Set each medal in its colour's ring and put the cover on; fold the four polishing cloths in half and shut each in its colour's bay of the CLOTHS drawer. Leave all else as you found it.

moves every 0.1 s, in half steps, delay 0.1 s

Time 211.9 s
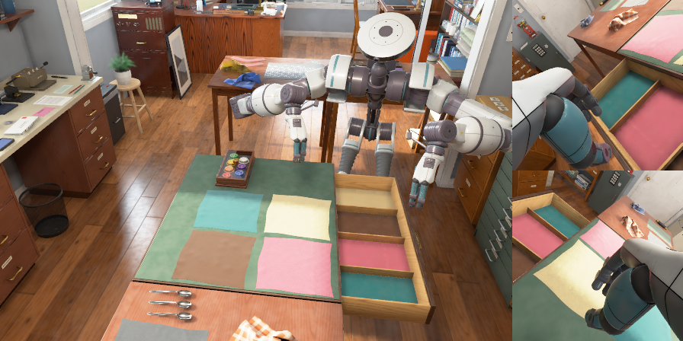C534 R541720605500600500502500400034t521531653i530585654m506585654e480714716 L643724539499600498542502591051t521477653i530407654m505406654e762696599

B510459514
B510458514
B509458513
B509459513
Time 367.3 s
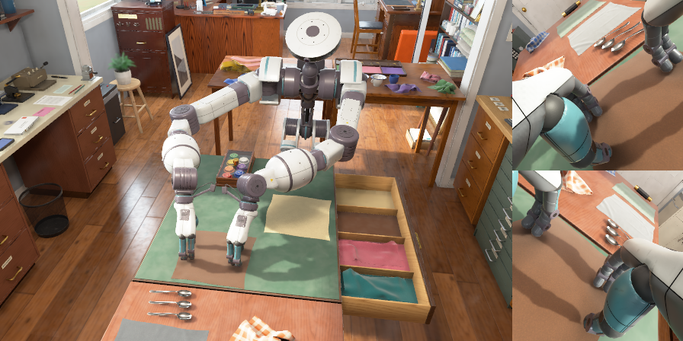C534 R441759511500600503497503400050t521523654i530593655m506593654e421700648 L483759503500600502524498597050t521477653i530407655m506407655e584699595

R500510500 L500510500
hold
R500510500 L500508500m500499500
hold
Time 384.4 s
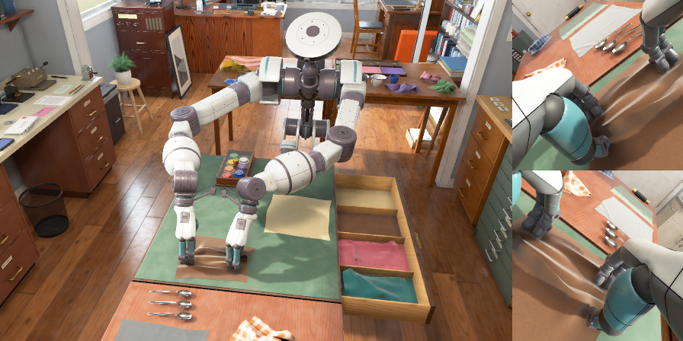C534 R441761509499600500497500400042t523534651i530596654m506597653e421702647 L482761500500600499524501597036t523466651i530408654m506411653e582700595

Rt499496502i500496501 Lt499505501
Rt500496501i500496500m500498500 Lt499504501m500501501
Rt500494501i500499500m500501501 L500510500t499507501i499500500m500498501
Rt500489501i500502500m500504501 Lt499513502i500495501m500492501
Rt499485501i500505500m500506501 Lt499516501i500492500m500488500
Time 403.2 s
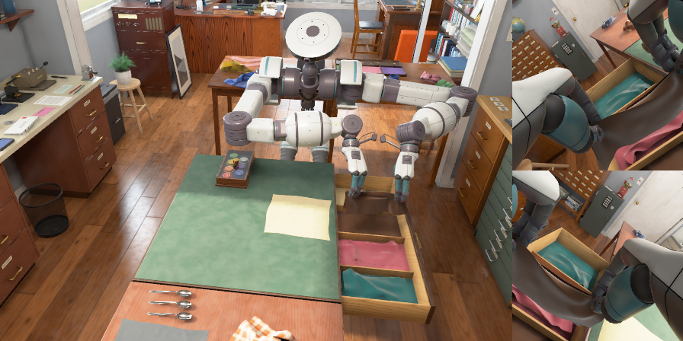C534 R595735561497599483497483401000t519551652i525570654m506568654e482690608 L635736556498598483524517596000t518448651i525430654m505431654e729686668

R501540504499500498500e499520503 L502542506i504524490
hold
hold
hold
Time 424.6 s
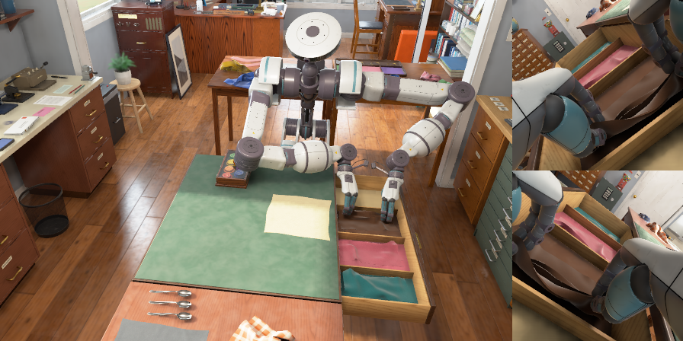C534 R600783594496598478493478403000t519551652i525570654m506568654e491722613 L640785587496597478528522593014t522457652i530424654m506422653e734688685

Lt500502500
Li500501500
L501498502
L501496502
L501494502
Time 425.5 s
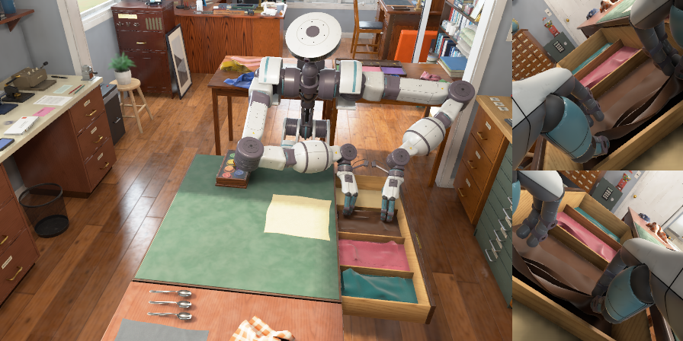C534 R600783594496598478493478403000t519551652i525570654m506568654e491722613 L640783587496597478528522593027t522466653i530419655m506418654e734688686

L502466506
L501460502
L502458499
L503470497
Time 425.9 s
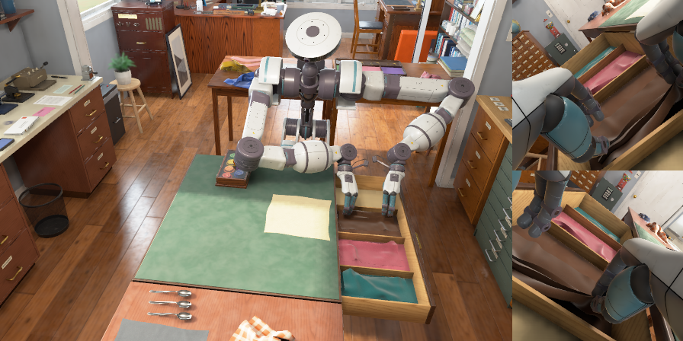C534 R600783594496598478493478403000t519551652i525570654m506568654e491722613 L640776588496597478528522593027t522466653i530419655m506418654e735685690

hold
L499498498
hold
Lt500501500i500498500m500499500
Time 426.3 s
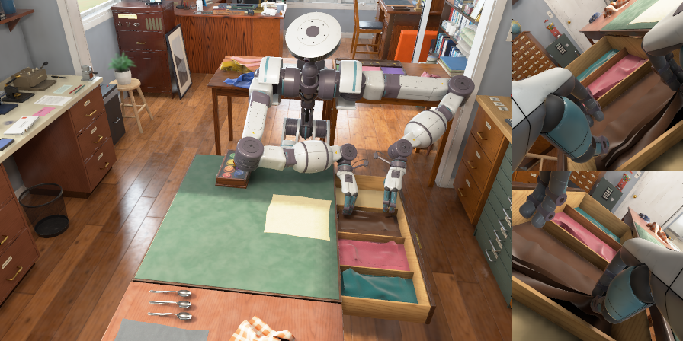C534 R600783594496598478493478403000t519551652i525570654m506568654e491722613 L640773588496598478528522593027t522466653i530419655m506418654e735684691

R501492496 L499494498t500505500i500495500m500495500
R501484491502498499500 L499486496500498500500t500506500i500494500m500494500
R500476487504498499500 L499478492502496499500t500505500i500495500m500495500
R498472484504498501500e490476495 L500474489504496499500
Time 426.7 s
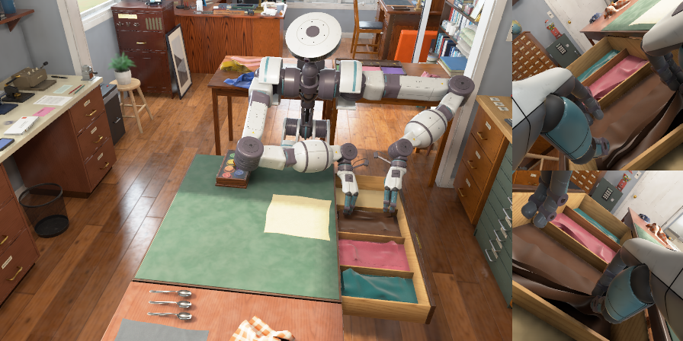C534 R600781593496598479494479403000t519551652i525570654m506568654e491721612 L640771587496597478527522594035t521470653i530414655m506414654e735684691

R499468479504496501500e489472493 L500472489504498499500
R502466476504496499500e492474494 L502470489504498501500
R502468480504496499500e490480495 L502470489504496501500
R502466482e490478495 L500466487504496499500t500501500m500499500
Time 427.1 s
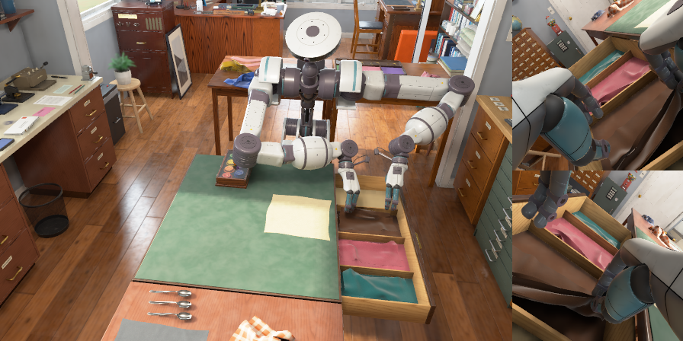C534 R600775589496598482496482402000t519551652i525570654m506568654e489717611 L640766585497598481525519595040t521472653i530412655m506412655e735683691

R501466485502498499500e494478496 L499470490t500505500i500496500m500496500
R501462485 L500470487i500495500m500495500
R502462487 L504472486
R502462487 L504472486t500502500
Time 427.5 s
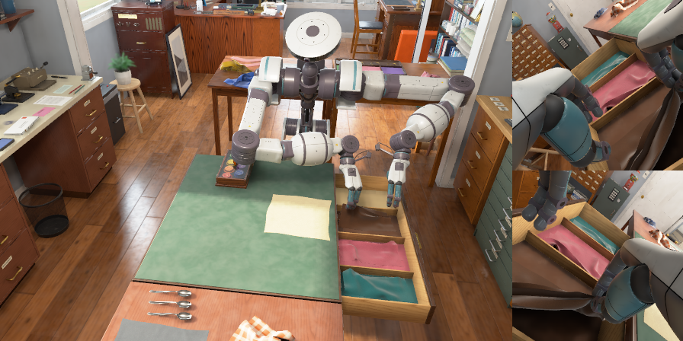C534 R600768586497599483497483401000t519551652i525570654m506568654e488712610 L641759583498598482524518595046t521475653i530409655m506409655e735683690

R502462487 L504472486
R500464489e498476494 L502472487
R501466491e504474494 L502472487
R501466491 L500472489
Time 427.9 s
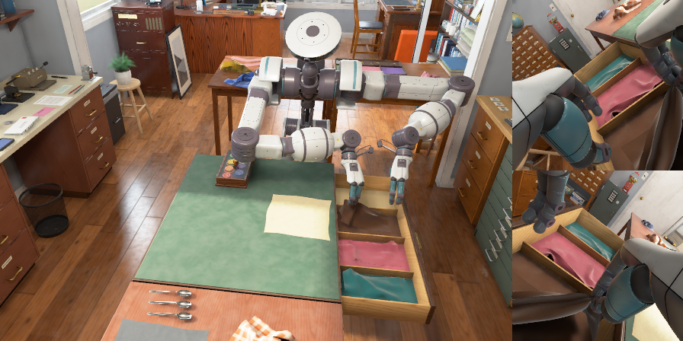C534 R601760583497599483497483401000t519551652i525570654m506568654e488708609 L641753580498598482524518595050t521477653i530407655m506407655e735683690

R501472491i504476489 L501480491
R500480494 L500486494
R501490496
hold
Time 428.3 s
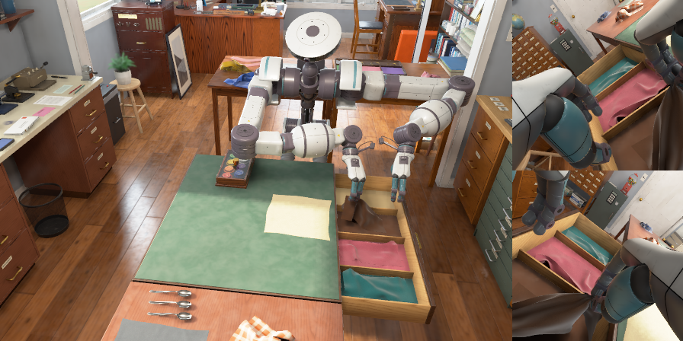C534 R601754582497599483497483401000t521552652i527570654m506567653e488705609 L641749578498598482524518596050t521477653i530407655m506407655e735683689

Rm501490495
hold
hold
hold
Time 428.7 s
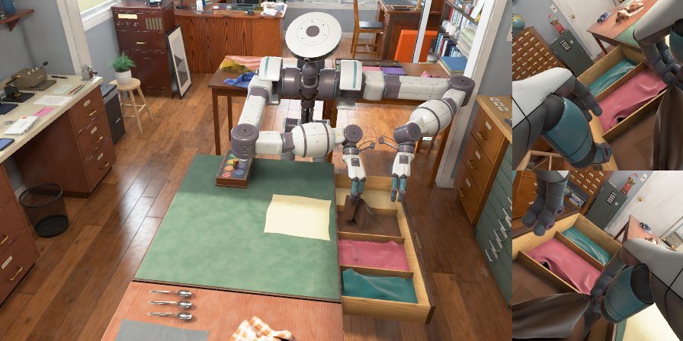C534 R601754581497599483497483401000t521552652i528570654m506566653e488704609 L641748578498598482524518595050t521477653i530407655m506407655e735683689

hold
hold
hold
hold
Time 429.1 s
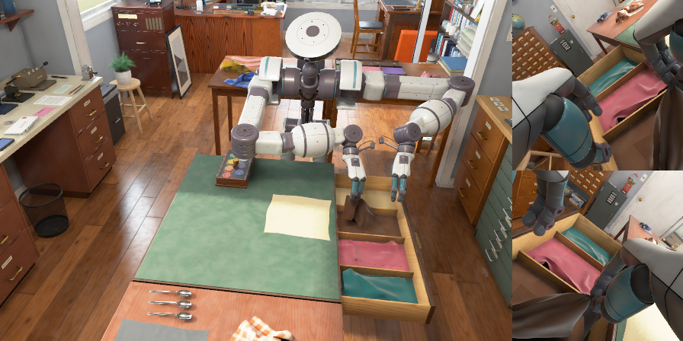C534 R601754581497599483497483401000t521552652i528570654m507566653e488704609 L641748578498598482524518595050t521477653i530407655m506407655e735683689

hold
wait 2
R502488499 L507490495
R506476498 L514480493
R509462497502500499500e509476495 L522468490502500499500
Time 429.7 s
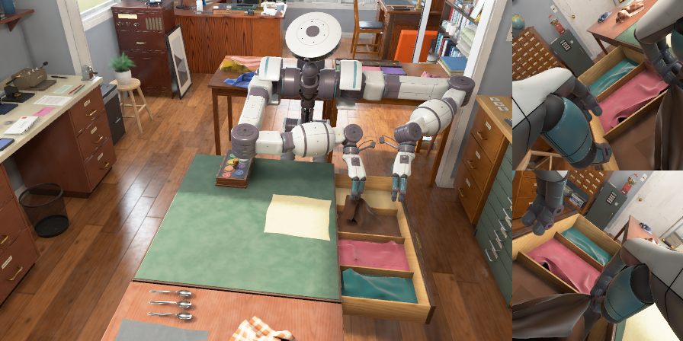C534 R601752581497599483497483401000t521552652i528570654m507566653e488704609 L642747577498598482524518595050t521477653i530407655m506407655e735682689

R511454494 L525460487
R514440493503500501500 L530452483503500501500
R517434494504500501500e518466491 L533452484504500501500
R516430492e516460492 L533448484
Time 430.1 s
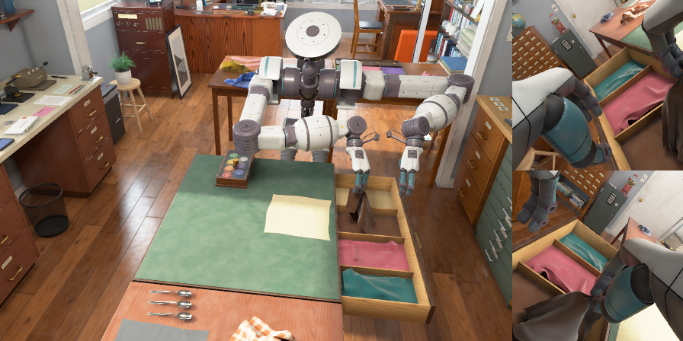C534 R604742580497599485497485401000t521552652i528570654m507566653e490699607 L648738575498599484524516596050t521477653i530407655m506407655e735681692

R511434490502500499500e508438493 L531448485502500499500
R508434487502500499500e509420495 L528448484502500499500
R505432485502500499500e508430497 L525448481504500499500
R500434483504500499500e498440501 L517450477
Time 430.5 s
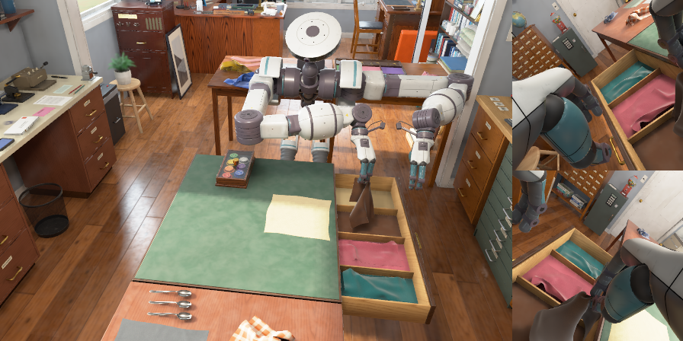C534 R606728578497599486497486401000t521552652i528570654m507566653e493687606 L654727571498599486524514596050t521477653i530407655m506407655e735680693

R495438480e493424505 L511454473
R487442475e487432507 L501456468
R482444473e481458507 L489458464
R480450467e483474506 L483462459
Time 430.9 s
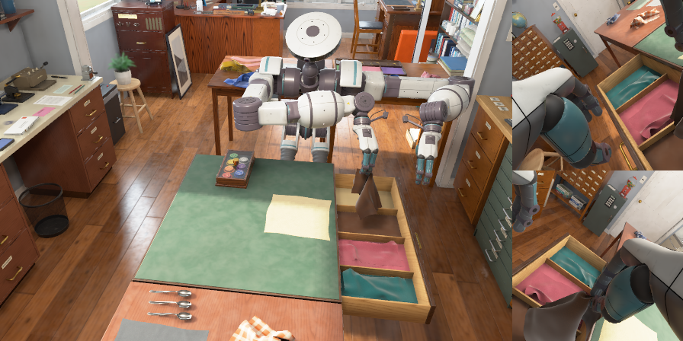C534 R605715574498599488497488401000t521552652i528570654m507566653e491672607 L656718566498599487524513596050t521477653i530407655m506407655e734681689

R477448459e479472507 L481462454
R477450459 L478464455
R476448462 L474466456
R473452465 L470472458e482502438
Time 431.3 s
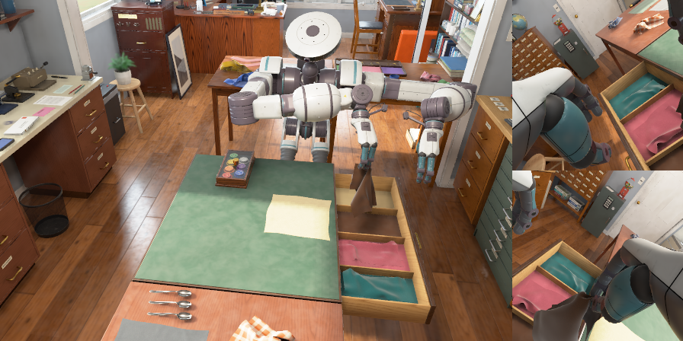C534 R600704566498599488497488401000t521552652i528570654m507566653e487667608 L651710556498599487524513596050t521477653i530407655m506407655e732683677

R468456465 L468478458
R462468465 L463486460502498499500
R455474463 L459496463
R449482463500500500500e459494510 L455500463
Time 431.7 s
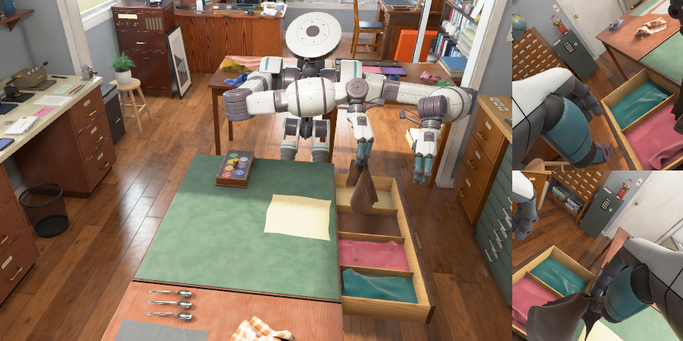C534 R593696558498599488497488401000t521552652i528570654m507566653e483664610 L644706548498599488524512596050t521477653i530407655m506407655e727683664

R446488466502500499500e459494515 L451504464
R442494468 L447504466500500500500
R440498468 L444504467502502499500
R440500464502500499500 L444504467
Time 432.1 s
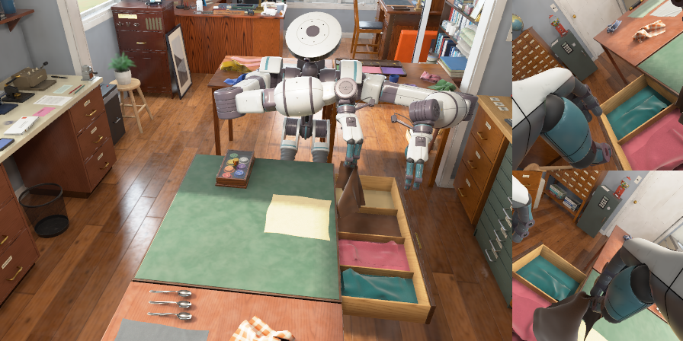C534 R581694551498599489497489401000t521552652i528570654m507566653e474663612 L634707541498599489524511597050t521477653i530407655m506407655e721685651

R440500464 L446506468502500499500e466500446
R442502463 L447506470e464500447
R441502466500500500500 L445504471e462502448
R439502466502500499500e466522512 L444506469500500500500e460502448
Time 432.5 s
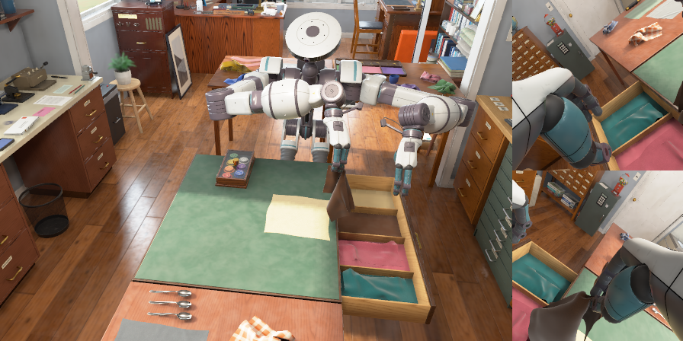C534 R569694544498600490497490401000t521552652i528570654m507566653e465666615 L622708534499600491524509597050t521477653i530407655m506407655e714685640

R439498466502500499500 L446506468
R439500465 L446508466502500499500
R439498466 L446508466
R439500466502500499500 L446506468
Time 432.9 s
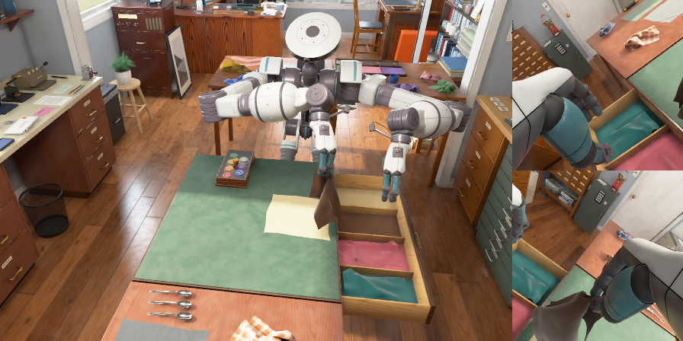C534 R556694537498600492497492400000t521552652i528570654m507566653e458669618 L611709527499600492524508597050t521477653i530407655m506407655e706686629

R439504466 L447508470500500500500
R441502466e472500516 L446508468
R444500467500500500500 L446508466502500499500
R444496467 L446504468
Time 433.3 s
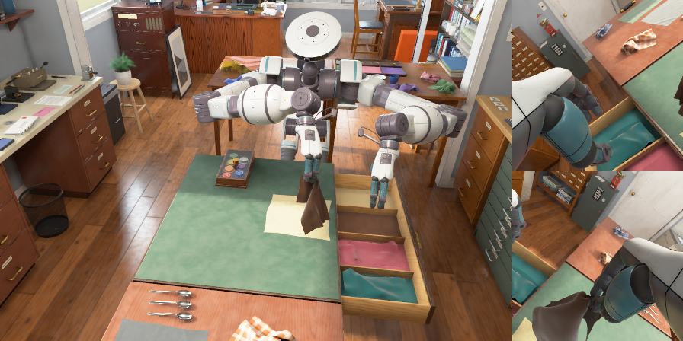C534 R544694529499600493497493400000t521552652i528570654m507566653e452671621 L599711520499600493524507597050t521477653i530407655m506407655e696687620

R444502467502500499500 L447506470
R442500463 L446504468500500500500
R440498464502500499500 L446504466
R439498464 L444506467500500500500e449494465
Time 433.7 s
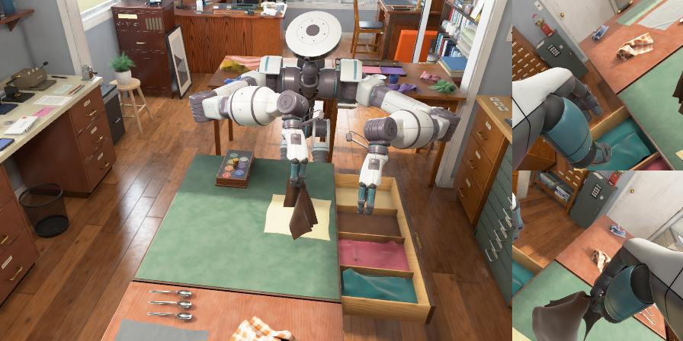C534 R532694522499600494497494400000t521552652i528570654m507566653e448672623 L588712514499600494524506597050t521477653i530407655m506407655e685687611

R439498464e487498507 L444508467500500500500
R439502465500500500500e489496506 L446508468
R440498464500500500500e488494508 L447504470500500500500
R442502468e492504503 L450506473
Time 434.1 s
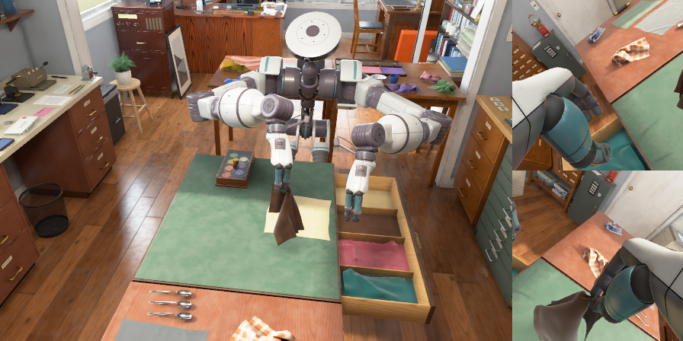C534 R519694515499600495498495400000t521552652i528570654m507566653e445672625 L576713507499600495524505597050t521477653i530407655m506407655e674686604

R449502471500500500500e494506502 L455508476500500500500
R470500481 L472502482500500500500
R489498493500502500500
hold
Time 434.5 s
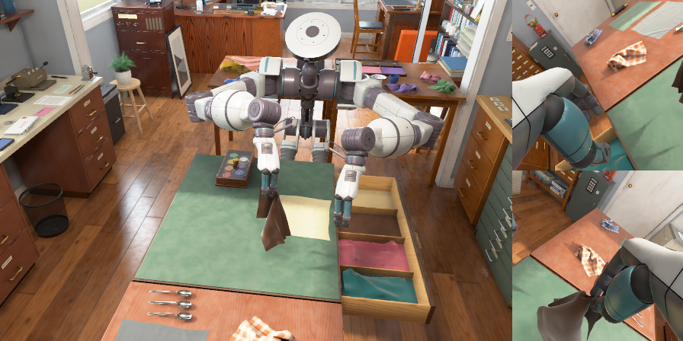C534 R510694509499600496497496400000t521552652i528570654m507566653e444673626 L569714502500600496524504597050t521477653i530407655m506407655e665686599

hold
hold
hold
R499502498 L497502499
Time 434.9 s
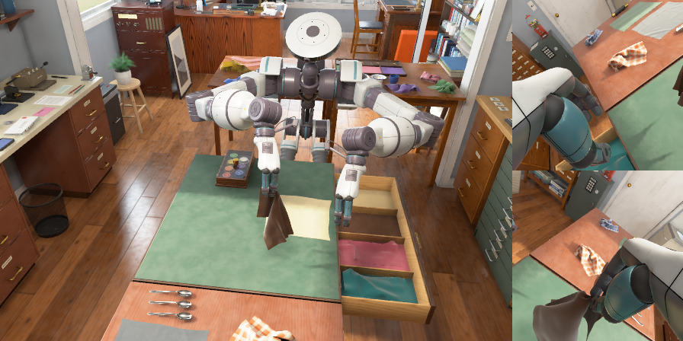C534 R510694510499600496497496400000t521552652i528570654m507566653e444673626 L569714503499600496524504597050t521477653i530407655m506407655e665686600

hold
hold
L500500500
hold
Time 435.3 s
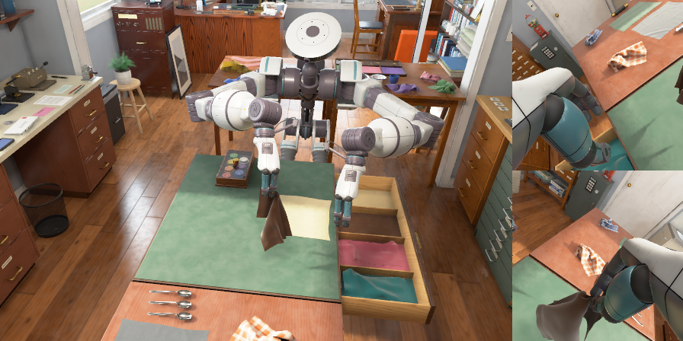C534 R510694510499600496497496400000t521552652i528570654m507566653e444673626 L569714502499600496524504597050t521477653i530407655m506407655e665686599

hold
hold
hold
hold
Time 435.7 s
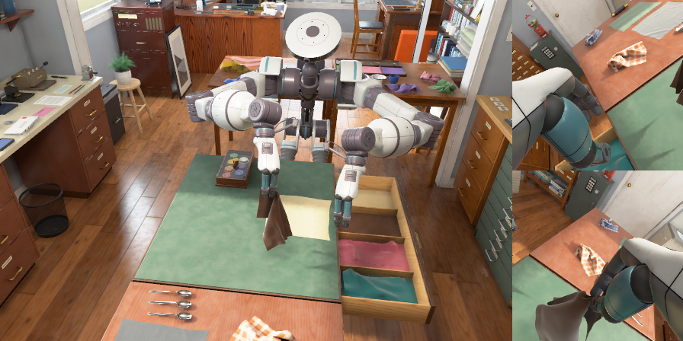C534 R510694510499600496497496400000t521552652i528570654m507566653e444673626 L569714502499600496524504597050t521477653i530407655m506407655e665686599

R485500493 L487502492
R472500487 L476502485
R469502485502500499500 L473504484
R480504490 L483502489
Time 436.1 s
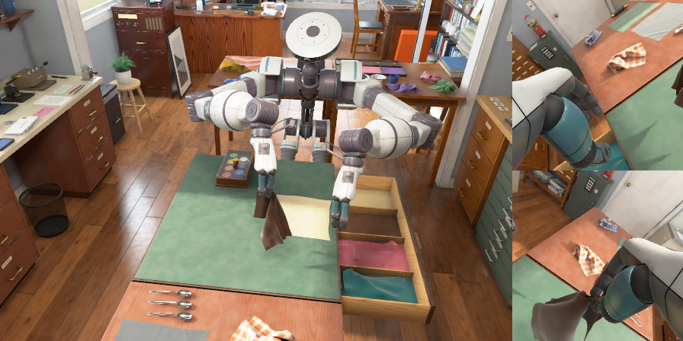C534 R507694508499600496497496400000t521552652i528570654m507566653e443673626 L566714501499600496524504597050t521477653i530407655m506407655e662686598

L494500494
R500498500 L501498497500500500500
hold
hold
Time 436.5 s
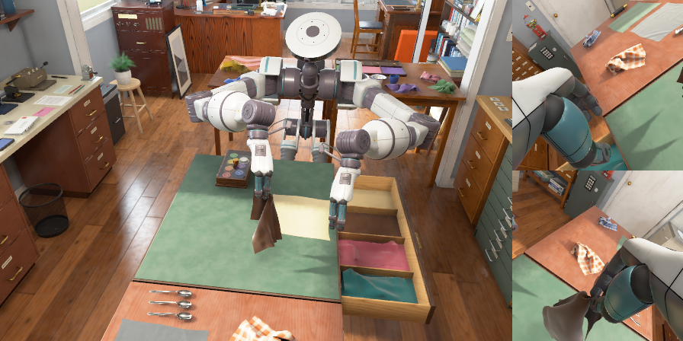C534 R505694507499600497497497400000t521552652i528570654m507566653e443673626 L564714499500600496524504597050t521477653i530407655m506407655e659686597

hold
hold
hold
L501500502
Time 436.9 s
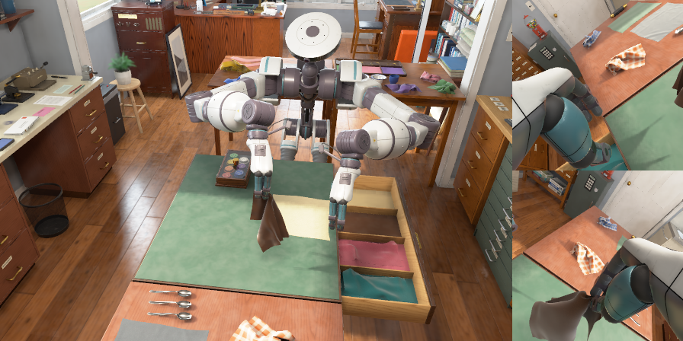C534 R505694507499600497497497400000t521552652i528570654m507566653e443673626 L564715499500600496524504597050t521477653i530407655m506407655e659686597

hold
hold
hold
hold
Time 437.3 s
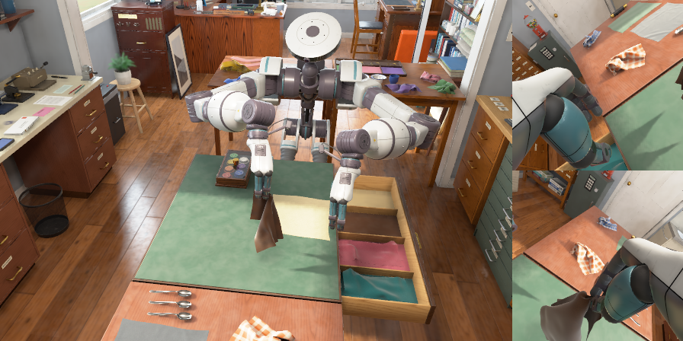C534 R505694507499600497497497400000t521552652i528570654m507566653e443673626 L564715499500600496524504597050t521477653i530407655m506407655e660686597

hold
hold
hold
hold
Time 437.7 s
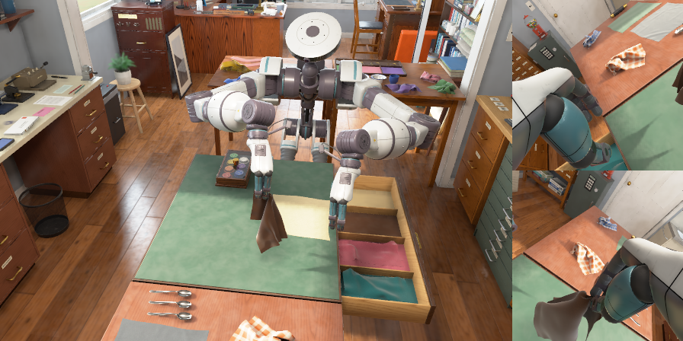C534 R505694507499600497497497400000t521552652i528570654m507566653e443673626 L564715499500600496524504597050t521477653i530407655m506407655e659686597

hold
hold
hold
hold
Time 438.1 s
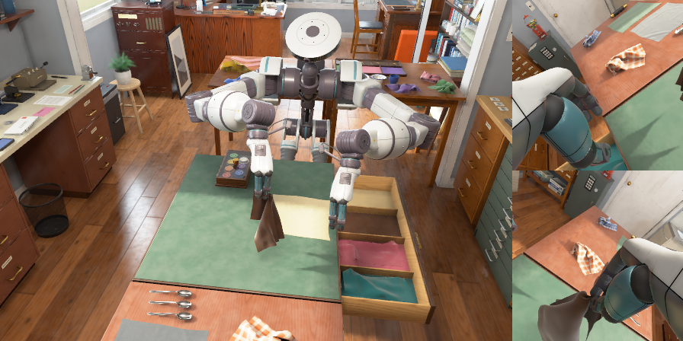C534 R505694507499600497497497400000t521552652i528570654m507566653e443673626 L564715499500600496524504597050t521477653i530407655m506407655e659686597

hold
hold
hold
hold
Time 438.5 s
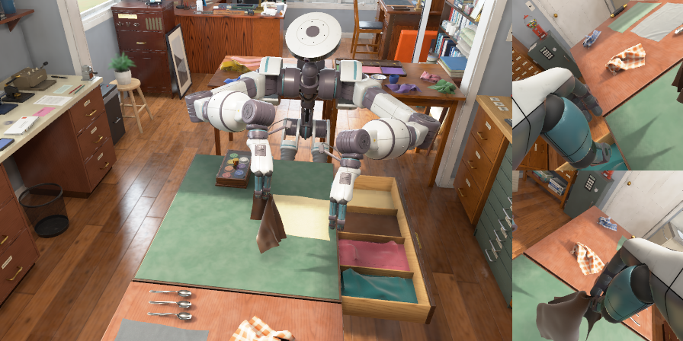C534 R505694507499600497497497400000t521552652i528570654m507566653e443673626 L564715499500600496524504597050t521477653i530407655m506407655e659686597

hold
hold
hold
hold
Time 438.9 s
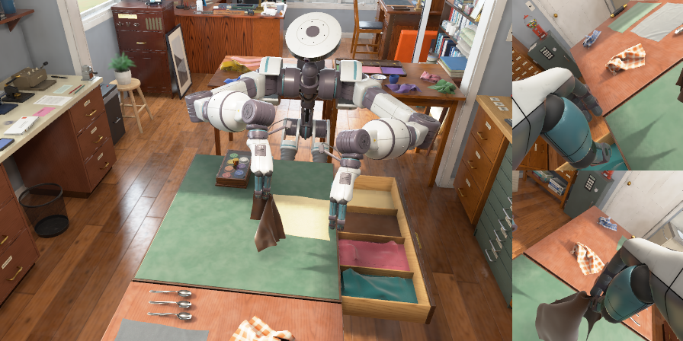C534 R505694507499600497497497400000t521552652i528570654m507566653e443673626 L564715499500600496524504597050t521477653i530407655m506407655e659686597

hold
hold
hold
hold
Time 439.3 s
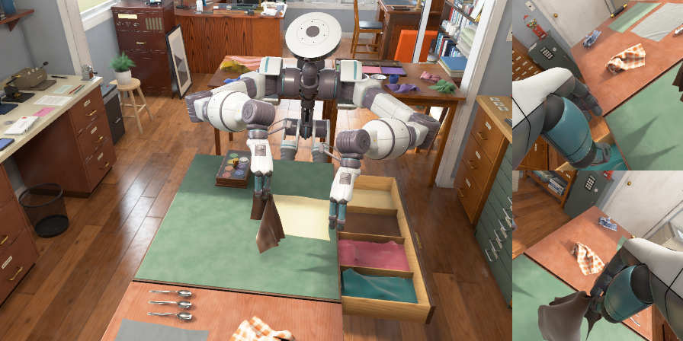C534 R505694507499600497497497400000t521552652i528570654m507566653e443673626 L564715499500600496524504597050t521477653i530407655m506407655e659686597

hold
hold
hold
hold
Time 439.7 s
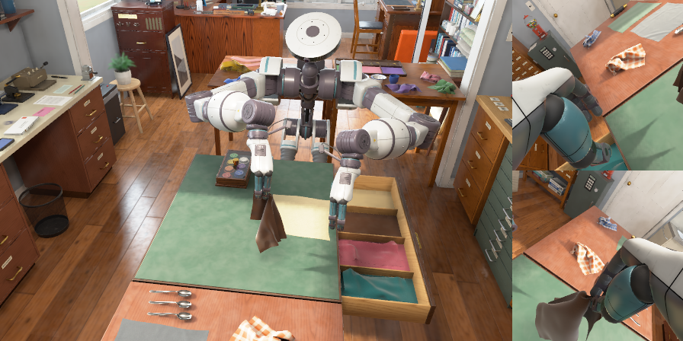C534 R505694507499600497497497400000t521552652i528570654m507566653e443673626 L564715499500600496524504597050t521477653i530407655m506407655e659686597

hold
hold
hold
hold
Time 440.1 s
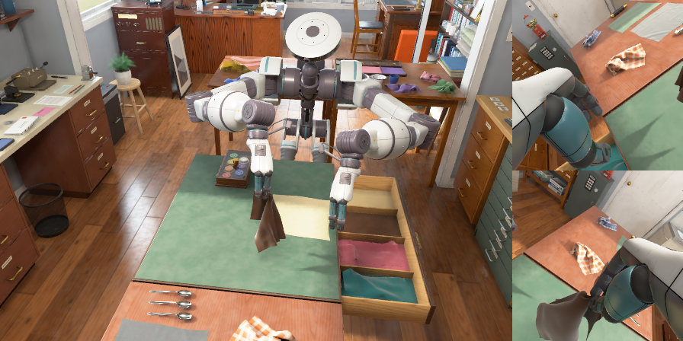C534 R505694507499600497497497400000t521552652i528570654m507566653e443673626 L564715499500600496524504597050t521477653i530407655m506407655e659686597

hold
hold
hold
hold
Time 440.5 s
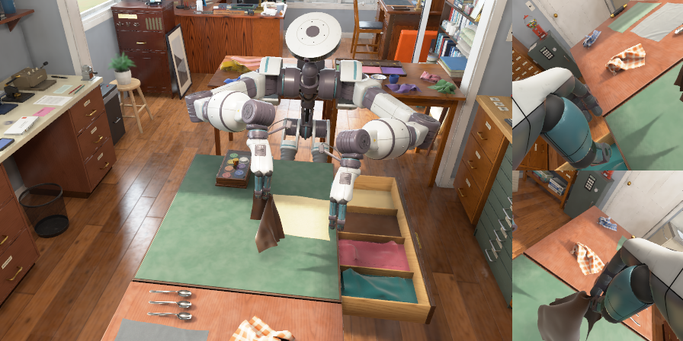C534 R505694507499600497497497400000t521552652i528570654m507566653e443673626 L564715499500600496524504597050t521477653i530407655m506407655e659686597

hold
hold
hold
hold
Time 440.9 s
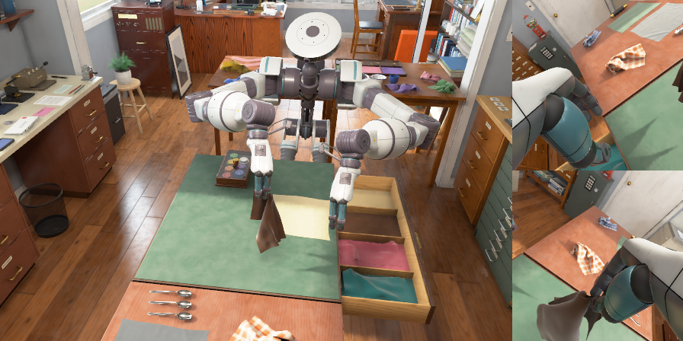C534 R505694507499600497497497400000t521552652i528570654m507566653e443673626 L564715499500600496524504597050t521477653i530407655m506407655e659686597

hold
hold
hold
hold
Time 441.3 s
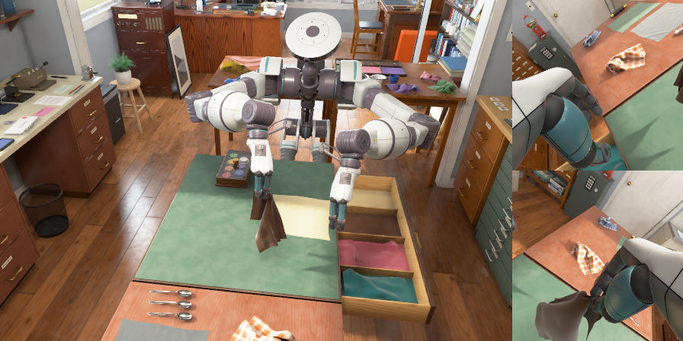C534 R505694507499600497497497400000t521552652i528570654m507566653e443673626 L564715499500600496524504597050t521477653i530407655m506407655e659686597

hold
hold
hold
hold
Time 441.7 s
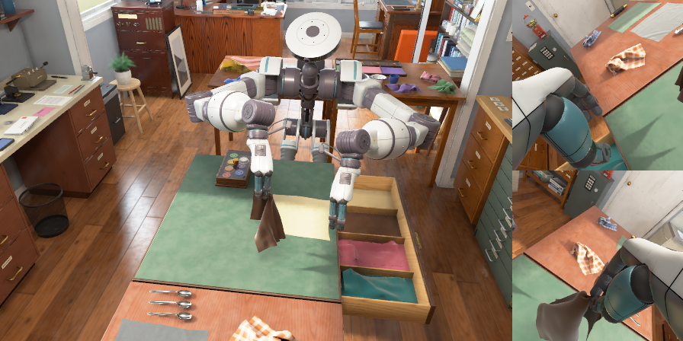C534 R505694507499600497497497400000t521552652i528570654m507566653e443673626 L564715499500600496524504597050t521477653i530407655m506407655e659686597

hold
hold
hold
hold
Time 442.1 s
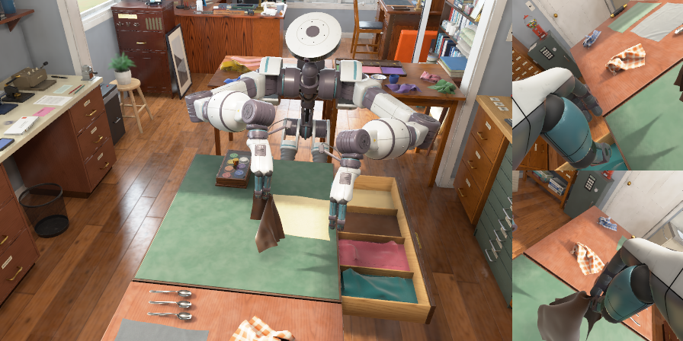C534 R505694507499600497497497400000t521552652i528570654m507566653e443673626 L564715499500600496524504597050t521477653i530407655m506407655e659686597

hold
hold
hold
hold
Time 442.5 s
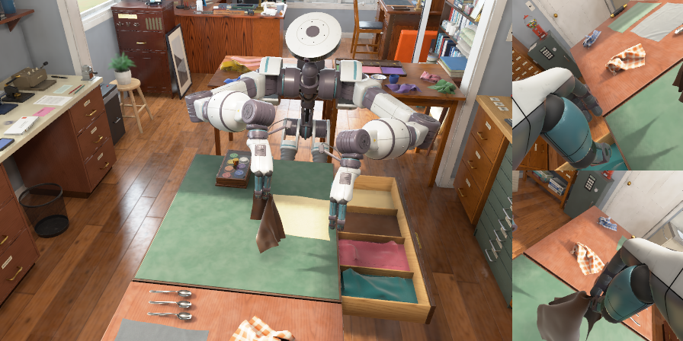C534 R505694507499600497497497400000t521552652i528570654m507566653e443673626 L564715499500600496524504597050t521477653i530407655m506407655e659686597

hold
hold
hold
hold
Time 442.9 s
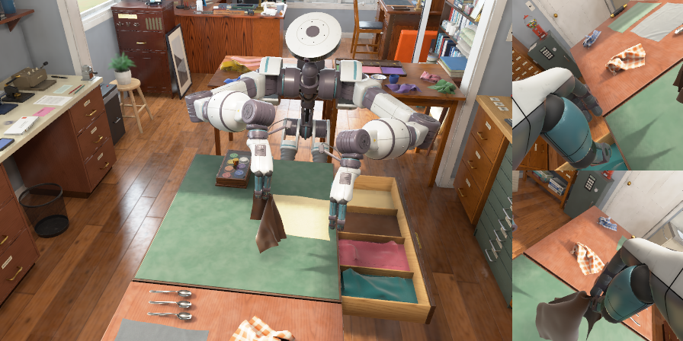C534 R505694507499600497497497400000t521552652i528570654m507566653e443673626 L564715499500600496524504597050t521477653i530407655m506407655e659686597

hold
hold
hold
hold
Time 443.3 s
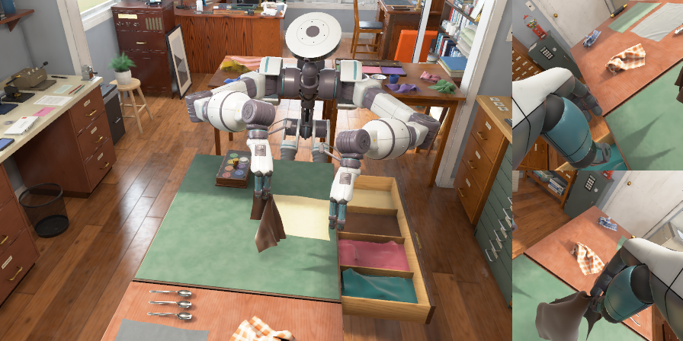C534 R505694507499600497497497400000t521552652i528570654m507566653e443673626 L564715499500600496524504597050t521477653i530407655m506407655e659686597

hold
hold
hold
hold
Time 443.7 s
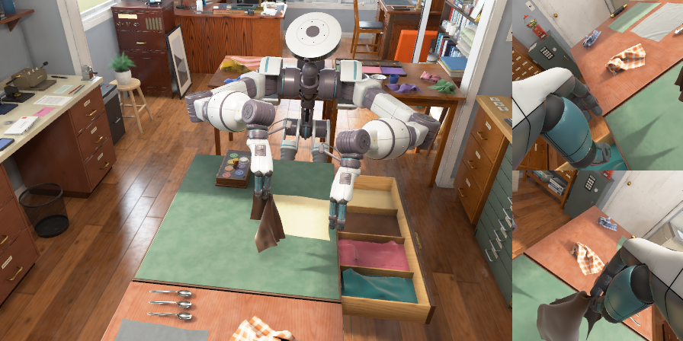C534 R505694507499600497497497400000t521552652i528570654m507566653e443673626 L564715499500600496524504597050t521477653i530407655m506407655e659686597

hold
hold
hold
hold
